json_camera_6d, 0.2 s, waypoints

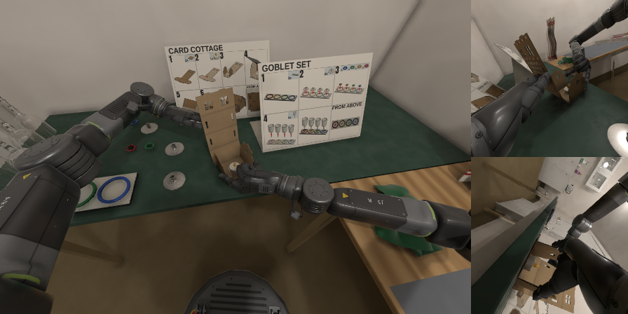R 20 32 520, -41 -54 73, -91 28 -30, 68, tips 17 -5 125, 21 116 119, 5 40 64, -10 41 65, -21 40 59. L -142 -63 583, 38 84 39, -92 31 24, 30, tips 56 -103 75, 26 -143 97, 4 -153 102, -18 -144 98, -40 -122 87. Base. Head 3 40. Camera 473, -1 -64 -77
{"right": {"position": [0.020, 0.032, 0.520], "rotation": [0.042, 0.790, 0.611, -0.910, 0.283, -0.304], "gripper": 0.068, "thumb": [0.017, -0.005, 0.125], "index": [0.021, 0.116, 0.119], "middle": [0.005, 0.040, 0.064], "ring": [-0.010, 0.041, 0.065], "little": [-0.021, 0.040, 0.059]}, "left": {"position": [-0.142, -0.063, 0.583], "rotation": [-0.083, 0.451, -0.889, -0.921, 0.306, 0.242], "gripper": 0.030, "thumb": [0.056, -0.103, 0.075], "index": [0.026, -0.143, 0.097], "middle": [0.004, -0.153, 0.102], "ring": [-0.018, -0.144, 0.098], "little": [-0.040, -0.122, 0.087]}, "base": [0.000, 0.000, 0.000], "head": [0.053, 0.699]}

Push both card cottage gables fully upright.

{"right": {"position": [0.020, 0.032, 0.521], "rotation": [0.042, 0.790, 0.611, -0.910, 0.283, -0.304], "gripper": 0.069, "thumb": [0.015, -0.011, 0.123], "index": [0.022, 0.109, 0.123], "middle": [0.005, 0.041, 0.064], "ring": [-0.010, 0.041, 0.065], "little": [-0.021, 0.040, 0.058]}, "left": {"position": [-0.142, -0.063, 0.584], "rotation": [-0.084, 0.451, -0.888, -0.921, 0.306, 0.242], "gripper": 0.030, "thumb": [0.056, -0.103, 0.075], "index": [0.026, -0.142, 0.097], "middle": [0.004, -0.153, 0.102], "ring": [-0.018, -0.144, 0.098], "little": [-0.039, -0.123, 0.085]}, "base": [0.000, 0.000, 0.000], "head": [0.053, 0.699]}
